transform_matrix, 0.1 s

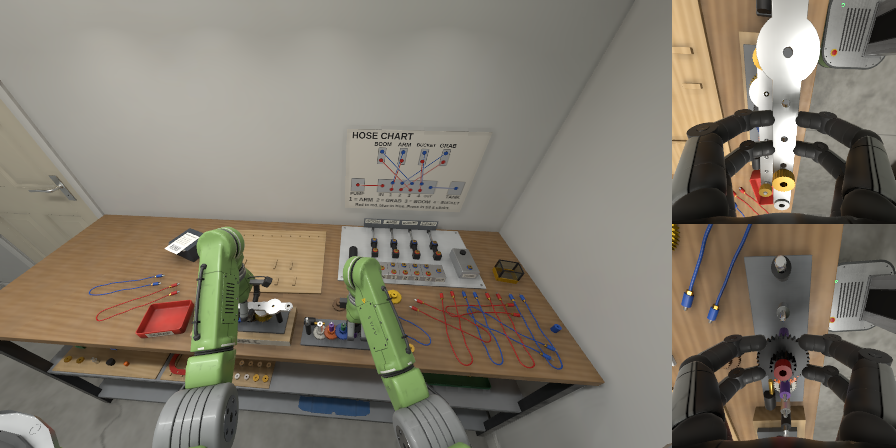R 483 -47 78, 0 0 -100, -100 4 0, 31, tips 19 -24 130, 18 22 130, -18 27 130, -18 -28 130. L 483 271 158, 0 0 -100, -100 -1 0, 18, tips 18 18 129, 18 -16 130, -18 -16 130, -18 17 130. Base. Camera 119 4 778, 77 3 -63, 3 -100 0
right matrix: -0.036 -0.999 0.001 0.483 -0.999 0.036 0.002 -0.047 -0.002 -0.001 -1.000 0.078; gripper: 0.031; thumb: 0.019 -0.024 0.130; index: 0.018 0.022 0.130; middle: -0.018 0.027 0.130; ring: -0.018 -0.028 0.130
left matrix: 0.011 -1.000 0.002 0.483 -1.000 -0.011 0.003 0.271 -0.003 -0.002 -1.000 0.158; gripper: 0.018; thumb: 0.018 0.018 0.129; index: 0.018 -0.016 0.130; middle: -0.018 -0.016 0.130; ring: -0.018 0.017 0.130
base: 0.000 0.000 0.000

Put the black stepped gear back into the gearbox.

right matrix: -0.036 -0.999 0.000 0.482 -0.999 0.036 0.001 -0.046 -0.001 0.000 -1.000 0.077; gripper: 0.016; thumb: 0.018 -0.020 0.128; index: 0.019 0.015 0.126; middle: -0.017 0.016 0.126; ring: -0.017 -0.017 0.126
left gripper: 0.003; thumb: 0.018 0.005 0.122; index: 0.012 0.005 0.117; middle: -0.024 0.005 0.118; ring: -0.024 -0.004 0.118
